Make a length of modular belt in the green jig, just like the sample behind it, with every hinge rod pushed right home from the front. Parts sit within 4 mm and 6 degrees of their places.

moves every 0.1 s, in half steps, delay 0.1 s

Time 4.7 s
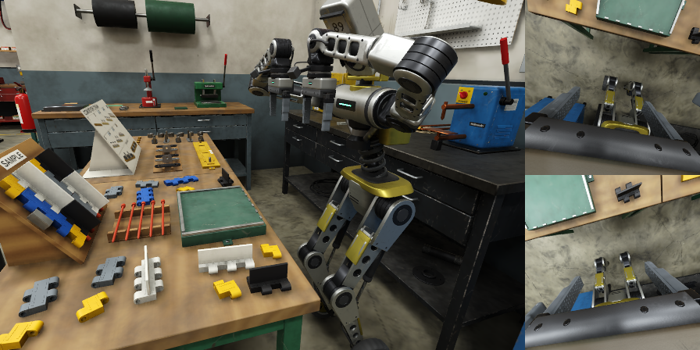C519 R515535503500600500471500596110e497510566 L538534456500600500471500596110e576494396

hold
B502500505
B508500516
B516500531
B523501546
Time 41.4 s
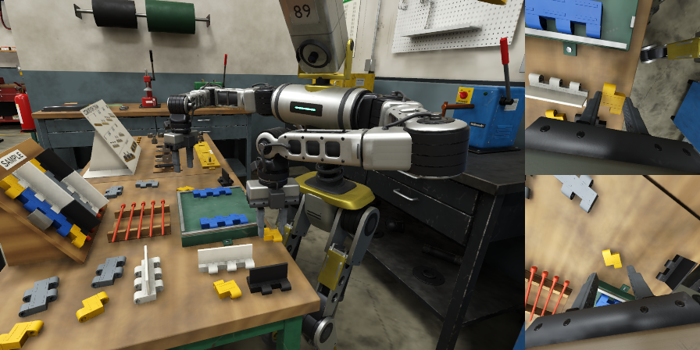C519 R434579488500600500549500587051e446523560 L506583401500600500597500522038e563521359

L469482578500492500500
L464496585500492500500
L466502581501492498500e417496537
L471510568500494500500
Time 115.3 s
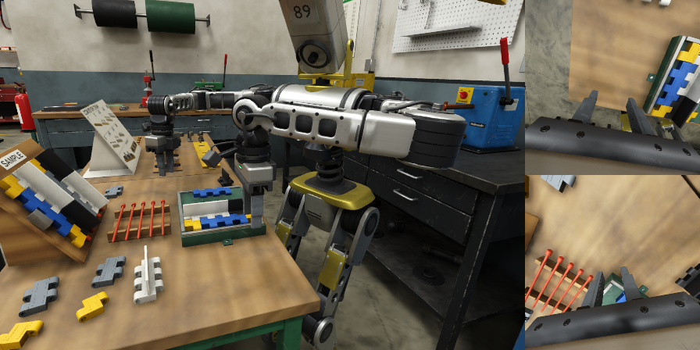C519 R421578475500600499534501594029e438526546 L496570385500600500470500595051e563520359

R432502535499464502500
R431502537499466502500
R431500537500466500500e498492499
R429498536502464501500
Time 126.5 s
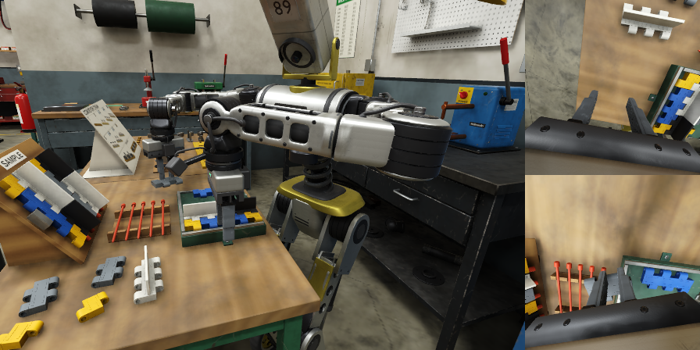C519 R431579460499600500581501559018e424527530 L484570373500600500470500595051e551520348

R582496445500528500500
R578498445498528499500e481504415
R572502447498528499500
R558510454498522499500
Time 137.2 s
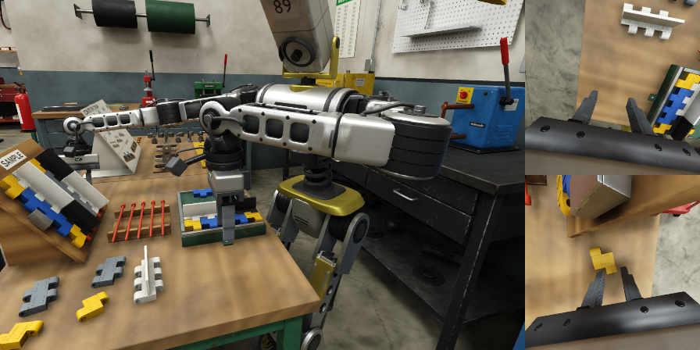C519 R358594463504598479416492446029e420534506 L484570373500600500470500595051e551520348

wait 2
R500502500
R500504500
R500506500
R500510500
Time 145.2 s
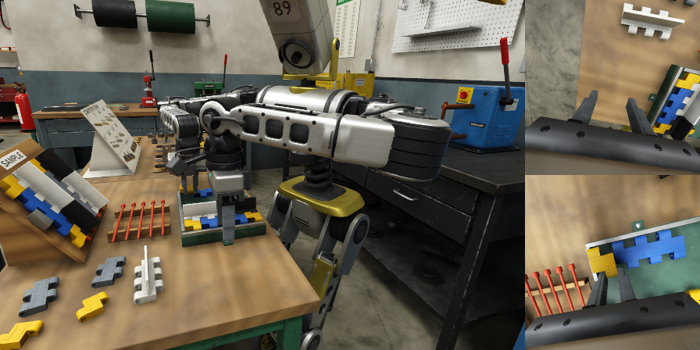C519 R446587456494598519595500531019e420533511 L484570373500600500470500595051e551521348

hold
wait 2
R500504500
R500506500
R500506500
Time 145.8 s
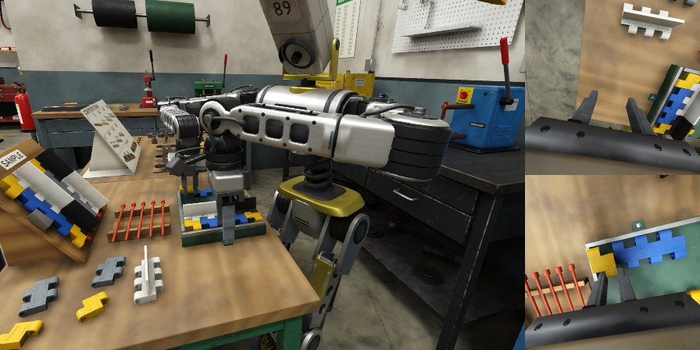C519 R446588456494598519595500530019e420533511 L484570373500600500470500595051e551521348

R501504498
R501504498
R502504501
hold
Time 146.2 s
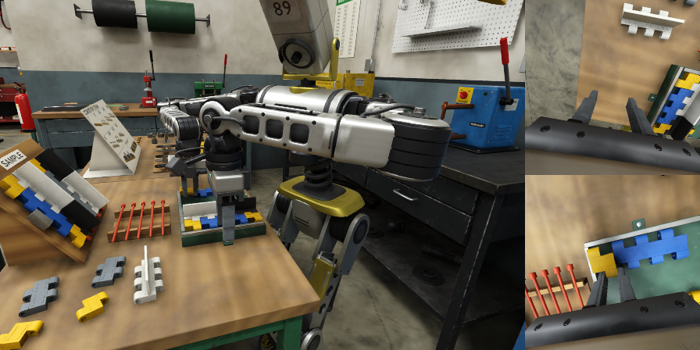C519 R446589456494598519595500531019e420534511 L484570373500600500470500595051e551521348

R499502502
R498506499
R500508500
R499506502
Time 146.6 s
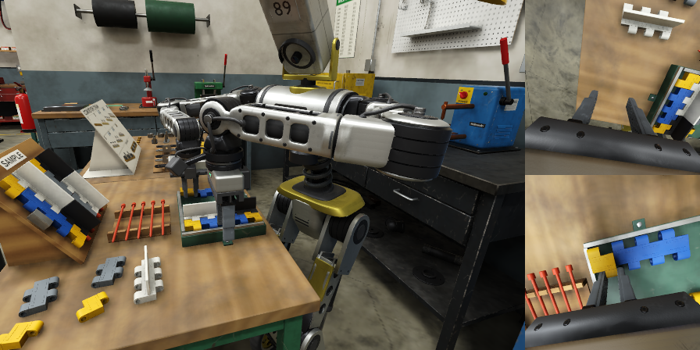C519 R446590456494598519595500530019e420534511 L484570373500600500470500595051e551521348

R499506502
R499506502
R500506500
hold
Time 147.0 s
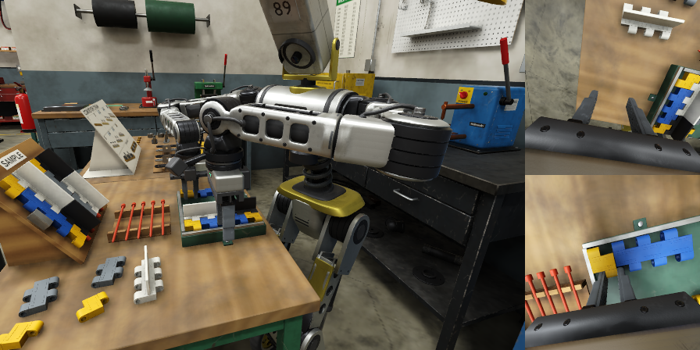C519 R446591456494598519595500531019e420535511 L484570373500600500470500595051e551521348

hold
hold
R500500500500500500515
R500500500500500500509
hold
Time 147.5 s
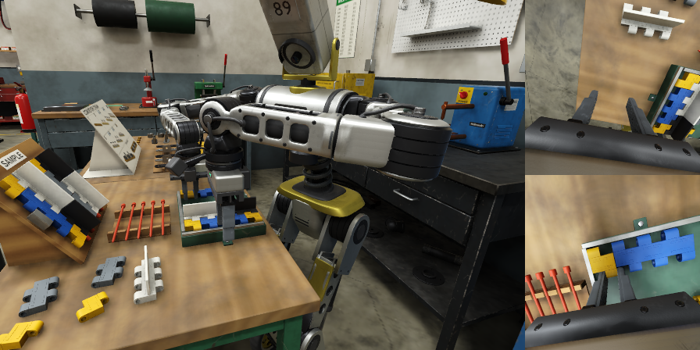C519 R446591456494598519595500531033e420535511 L484570373500600500470500595051e551521348

hold
hold
hold
R500486500
R498472499
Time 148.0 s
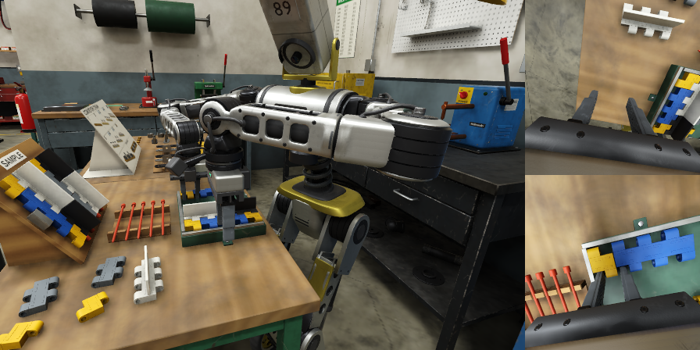C519 R446591456494598520595500531028e420535511 L484570373500600500470500595051e551521348

R498458499
R500444500496500498500e497470507
R504430506488500497500
R509424515483500494500
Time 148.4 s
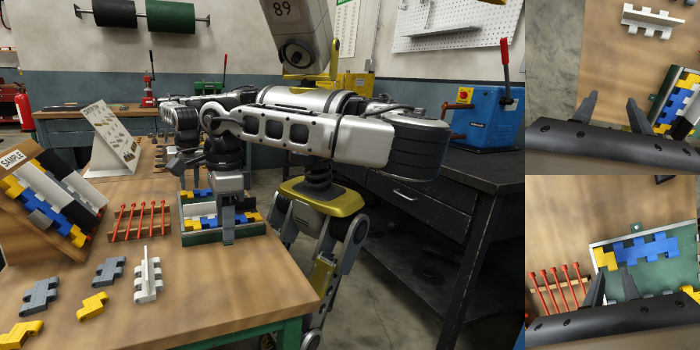C519 R446580456495598517595500531028e419530512 L484570373500600500470500595051e551521348

R513434519481500494500
R514450517483500494500
R509466513487500494500
R507480508491500496500
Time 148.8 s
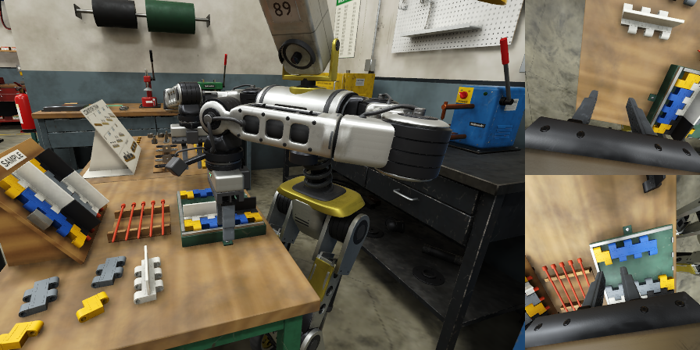C519 R449567460498600503595501531028e421524523 L484570373500600500470500595051e551521348

R505490504
hold
R500500500500500500500
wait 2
B500500497
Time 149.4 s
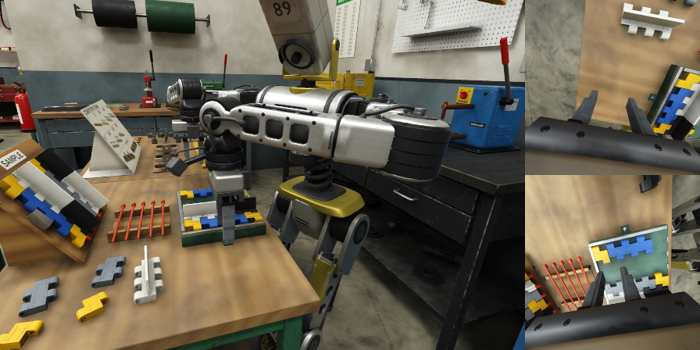C519 R450565461500600500595500531028e422523526 L484570373500600500470500595051e551521348

B500500492
B499500487
B499500482
R500500500 B498500477
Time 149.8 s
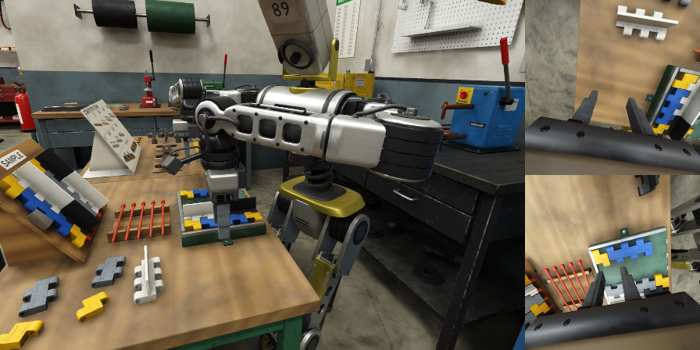C519 R450565465500600500596500527028e425523531 L480570376500600500473500596051e546521348

B498500471
L499500502 B498500466
B498500461
B497500457
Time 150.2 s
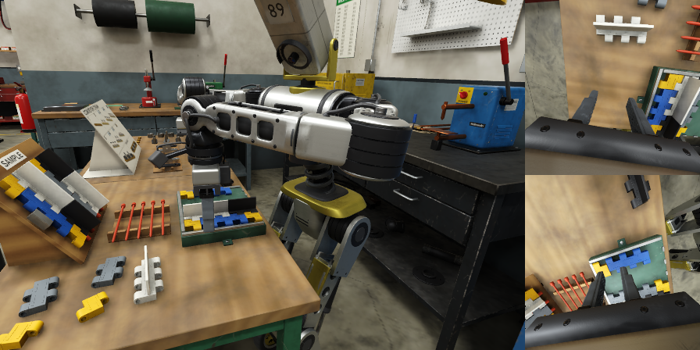C519 R450565473500600500598500519028e430523539 L473570382500600500482500598051e538521348

B496500453
B496500448
B496500444
R499500502 B496501440
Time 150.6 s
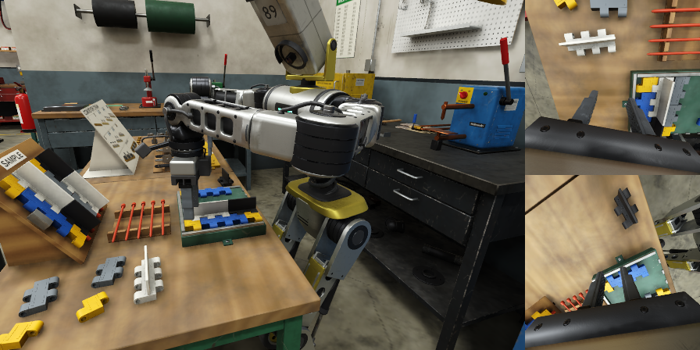C519 R453565490500600500600500501028e447523560 L460570396500600500499500600051e516521352

B496501436
L500500500 B496500433
B495500430
L499500502 B495500427
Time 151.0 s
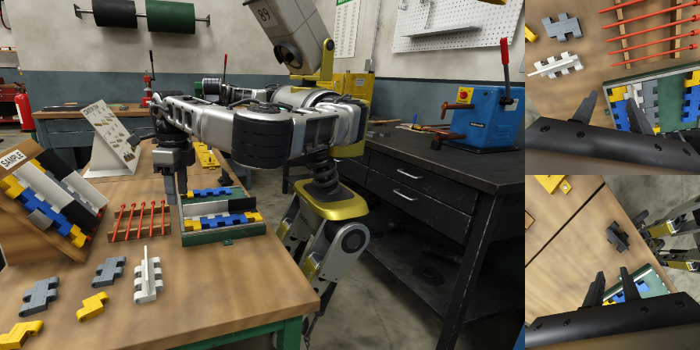C519 R461565508500600500598500481028e469523579 L448570415500600500520500598051e494521360

B495500424
B495501422
B495501420
B495500419
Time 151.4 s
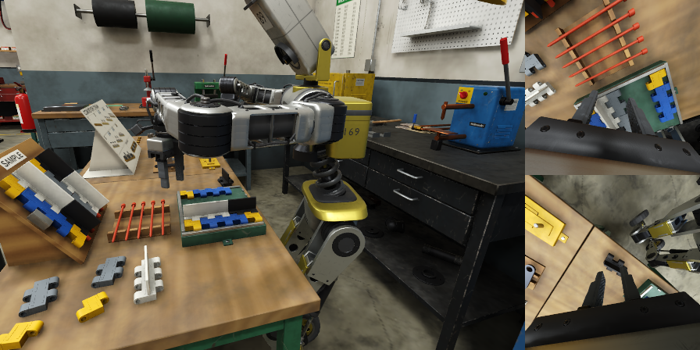C519 R472565525500600500592500460028e491523591 L440570437500600500540500592051e476521371

B494500418
B494500417
B494501416
B495501416
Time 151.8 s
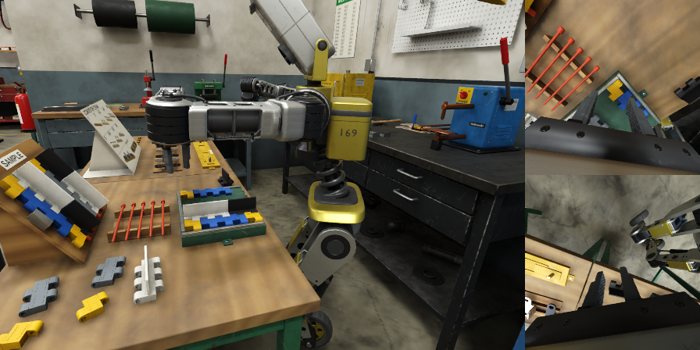C519 R491565542500600500579500438028e525523600 L437570465500600500562500579051e456521392

B495501416
B494500417
B494500418
B495500419
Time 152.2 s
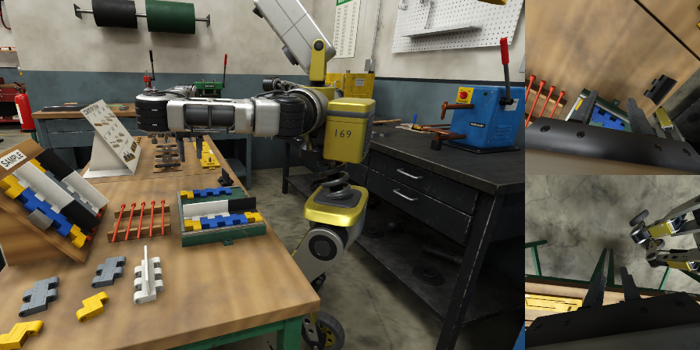C519 R516565555500600500558500418028e570523600 L442570496500600500582500557051e438521425

B495501420
B495501422
B495500424
B495500426
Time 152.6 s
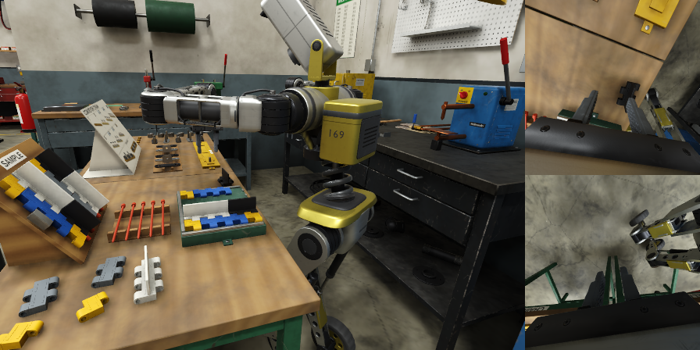C519 R536565559500600500539500408028e595523593 L451570518500600500592500539051e432521445

B495500429
B495500433
B496500436
B496501439
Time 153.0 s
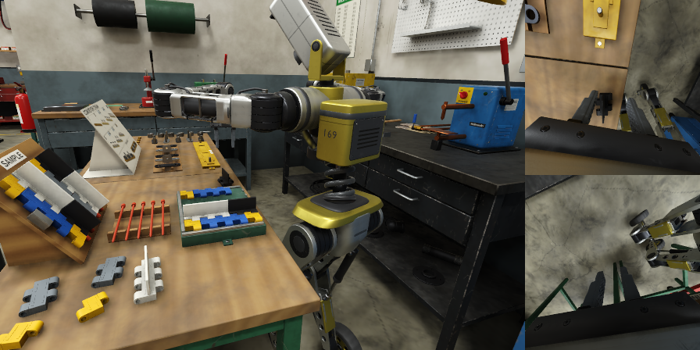C519 R559565558500600500516500401028e628523575 L468570539500600500599500515051e432521476

B496501443
B496500447
B497500452
B498500456
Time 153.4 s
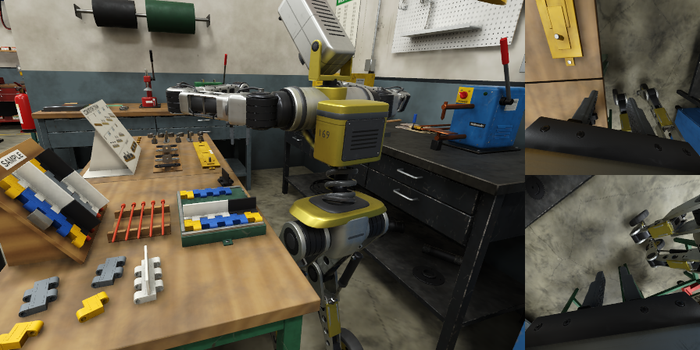C519 R575565555500600500499500400028e646523560 L481570551500600500600500499051e436521495

R498500499 L498500499 B498500461
B497500466
B498500471
B498500475
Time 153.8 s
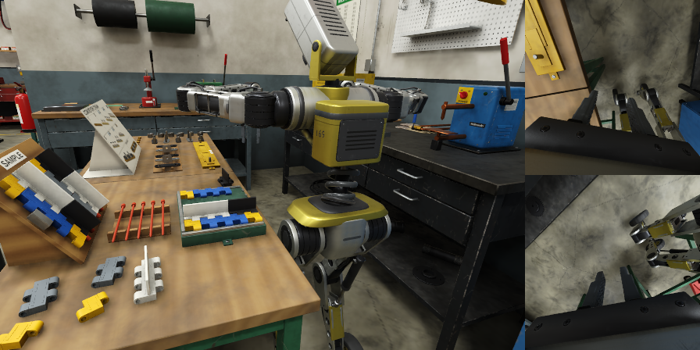C519 R584565551500600500489500401028e654523551 L490570556500600500599500489051e439521505

B499500481
B499500486
R497500501 L498500499 B500500492
B499500497
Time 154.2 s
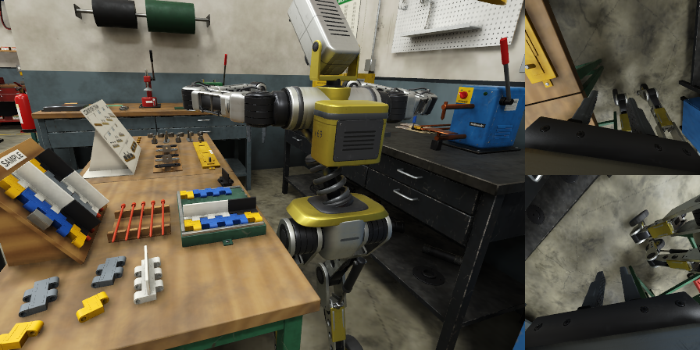C519 R589565549500600500484500401028e659523544 L495570559500600500599500483051e442521511

B492500501
B483500503
B481500503
B489500502
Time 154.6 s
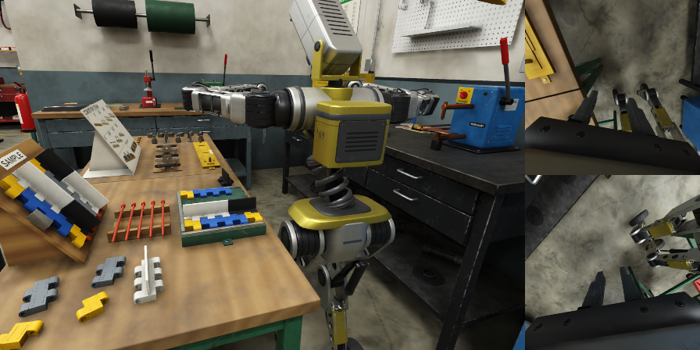C519 R589565544500600500484500401028e660524539 L496570553500600500599500484051e443521505

hold
B500500500
B499500500
B497500500
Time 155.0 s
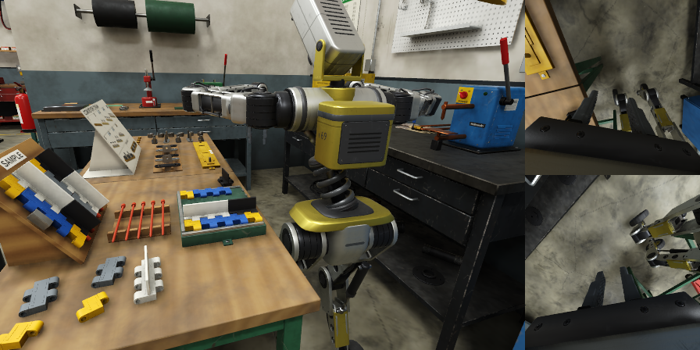C519 R589565544500600500484500401028e660524538 L496571553500600500599500484051e443521504

B496500501
B495500501
B494500501
B493500501
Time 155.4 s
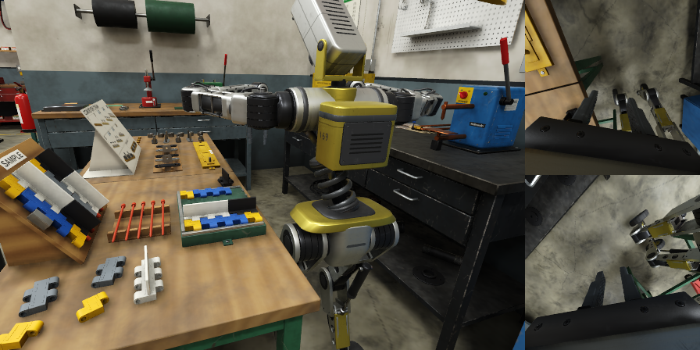C519 R590565542500600500484500401028e660524537 L496570551500600500599500484051e443521503

B493500501
B492500501
B492500502
B491500502
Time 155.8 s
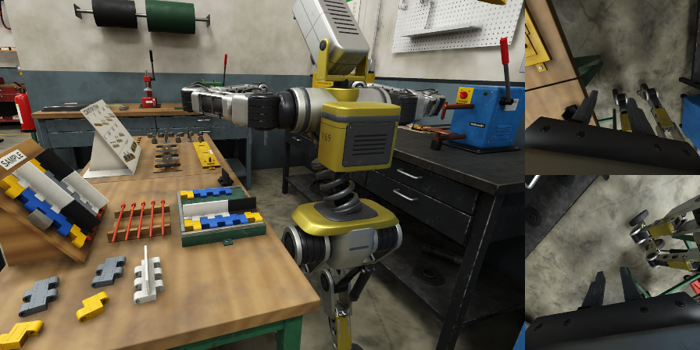C519 R590565538500600500485500401028e661524534 L497570547500600500599500485051e444521499

B491500502
B490500502
B490500502
B490500502
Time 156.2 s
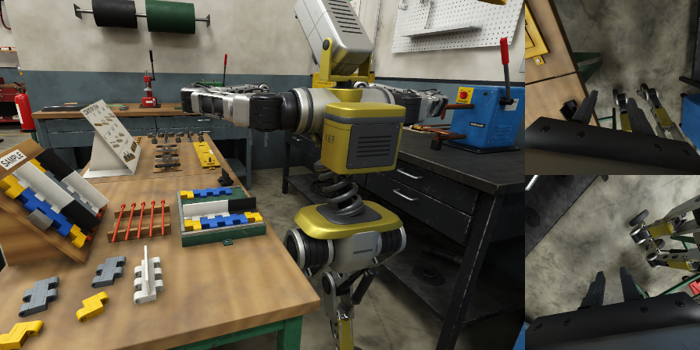C519 R591565535500600500485500401028e662524531 L498570543500600500599500485051e445521494

B490500502
B489500501
B489500501
B490500502
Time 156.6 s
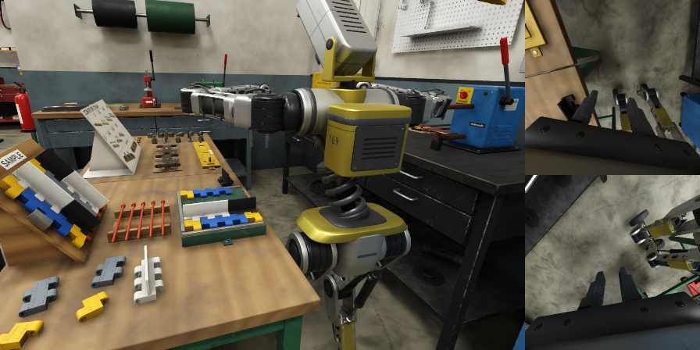C519 R592565530500600500486500401028e662524527 L498570538500600500599500486051e446521489

B490500502
B490500502
B490500502
B491500502
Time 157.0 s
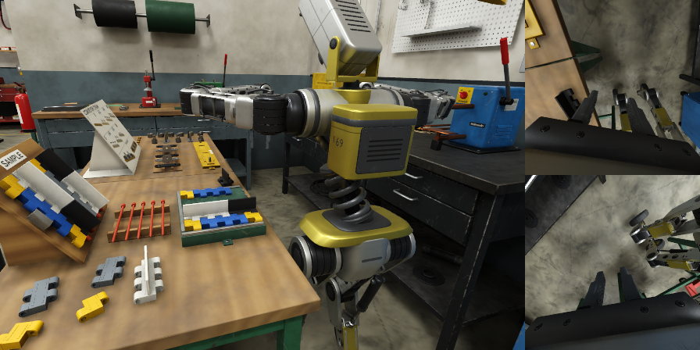C519 R593565526500600500487500401028e663524523 L499570533500600500599500486051e447521484

B491500502
B492500501
B492500501
B493500501
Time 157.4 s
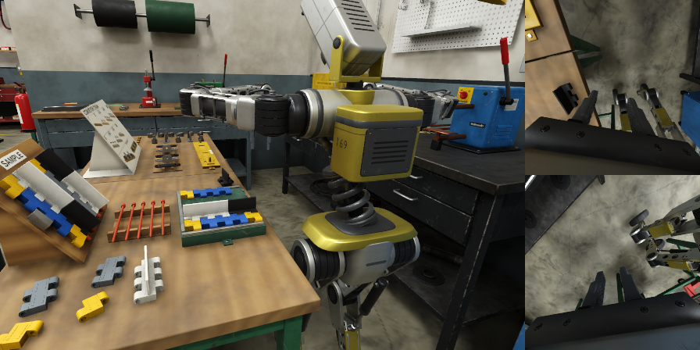C519 R593565523500600500487500401028e664524520 L500570529500600500599500487051e448521480

B494500501
B494500501
B495500501
B496500501
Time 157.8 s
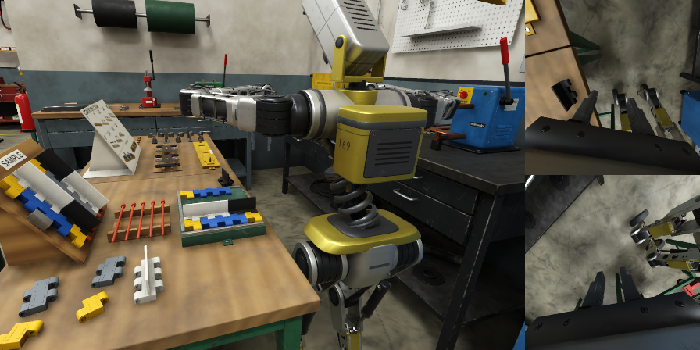C519 R594565520500600500487500401028e665524517 L500570526500600500599500487051e449521477

B497500501
hold
hold
hold
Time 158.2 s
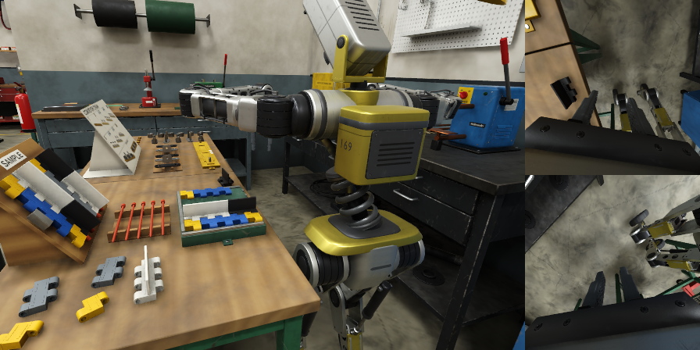C519 R594565519500600500488500401028e665524516 L500570525500600500599500487051e449521475

hold
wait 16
B500500503
B500500513
B500500529
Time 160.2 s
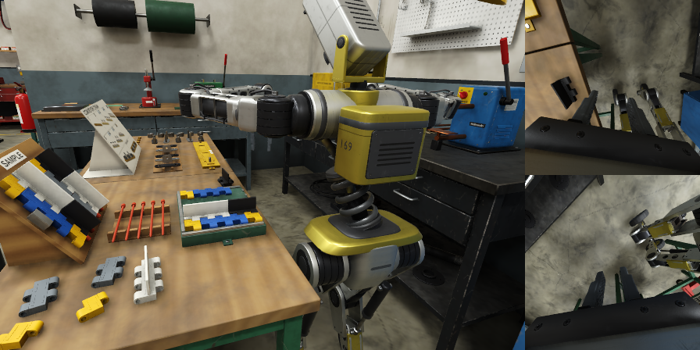C519 R593565520500600500489500401028e663524518 L499570524500600500599500489051e448521473

L498500499 B500500545
R497500501 B500500557
L498500499 B500500563
R498500499 B500500564
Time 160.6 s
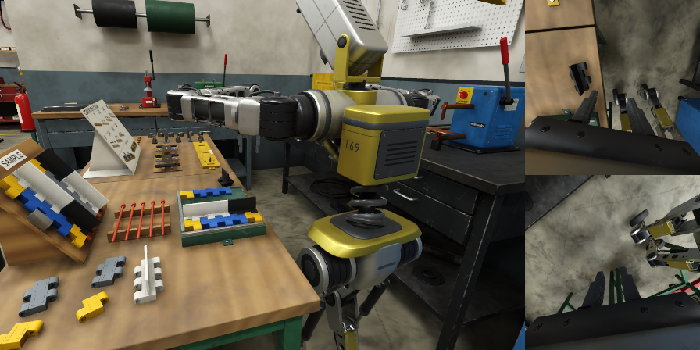C519 R578565523500600500506500400028e648524533 L485570512500600500600500505051e443521454

B500500561
B500500553
B500500540
R502500501 B500500524
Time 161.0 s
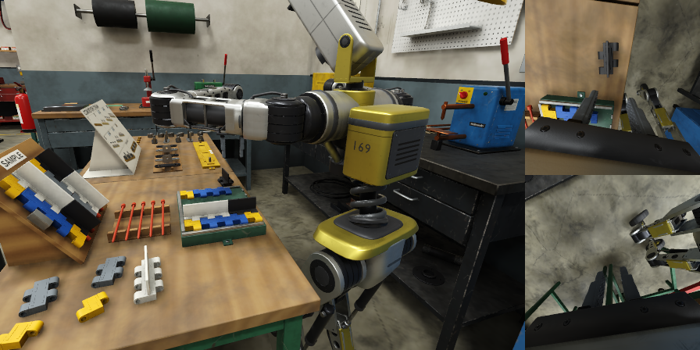C519 R563565524500600500522500402028e630524546 L473570498500600500598500522051e442521433

L502500501 B500500509
R504500502 B498500501
B495500499
R501500498 B494500499
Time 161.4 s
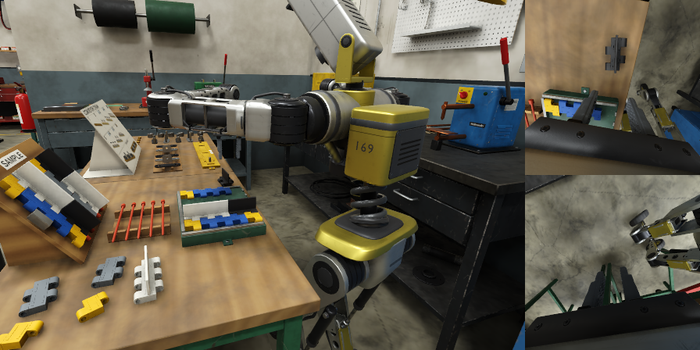C519 R562565524500600500523500403028e629524546 L472570496500600500597500523051e442521431

B496500500
hold
hold
hold
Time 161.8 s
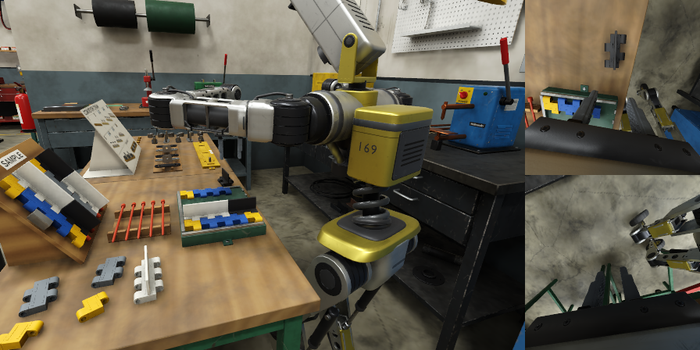C519 R563565523500600500523500403028e630524545 L473570495500600500597500523051e443521430

hold
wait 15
L496502489500496500500
L488502477500492500500
L485502460500486500500
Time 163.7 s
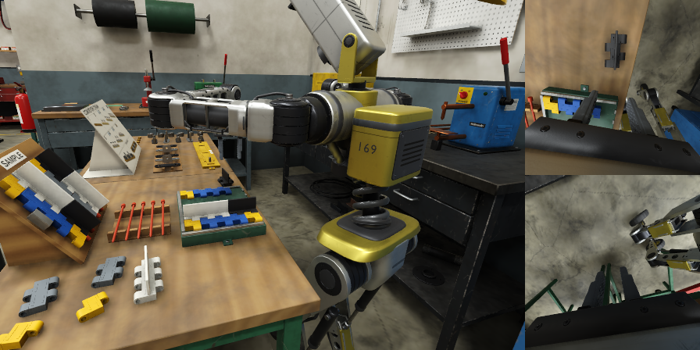C519 R563565523500600500523500403028e630524545 L473571494500600500597500524051e443521429

L482502443500480500500
L474504427500474500500
L464506414500472500500
L459506411500470500500
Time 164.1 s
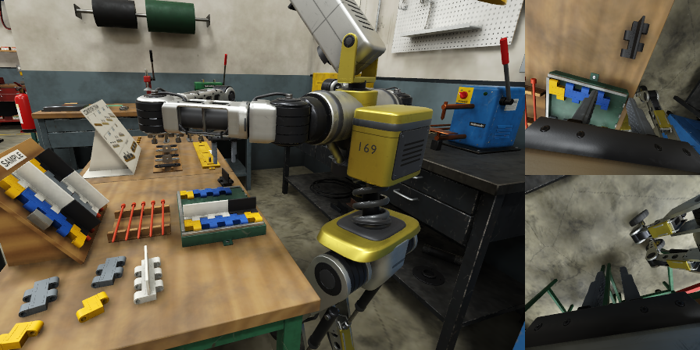C519 R563565523500600500523500403028e630524545 L468571482500600500592500538051e440522416

L458504413498468499500
L460502414498468499500
L461500412500468500478
L461502412500470500500
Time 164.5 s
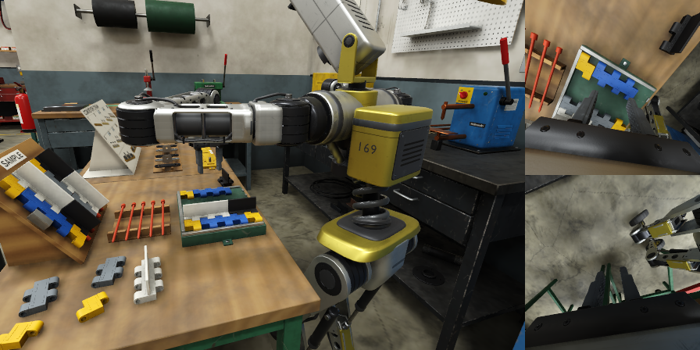C519 R563565523500600500523500403028e630524545 L458572460500600500579500562051e442523387

L463506411498470499500
L463506411498468499500
L463504411500468500500
L465504412500470500500
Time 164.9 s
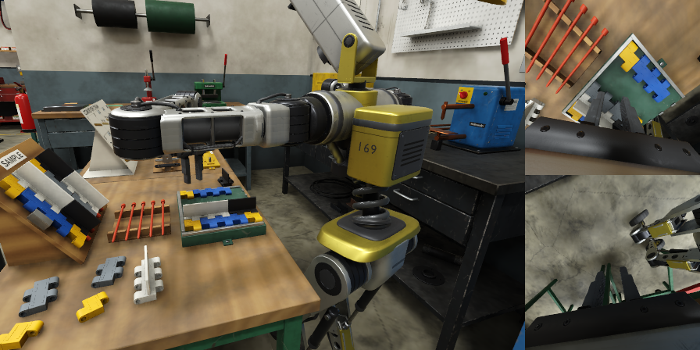C519 R563565523500600500523500403028e630524545 L451573443500600500564500577029e449523371

L467504413498470499500
L465502412498468499500e561502433
L462502410499468502500
L461502412499468502500
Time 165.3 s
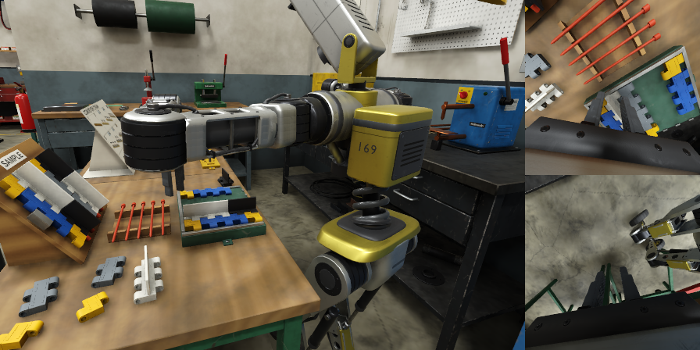C519 R563565523500600500523500403028e630524545 L443574423501600500543499590029e463522354

L461504416500468500500e550502461
L460508423500468500500
L457514430500466500500
L455516434498466499500
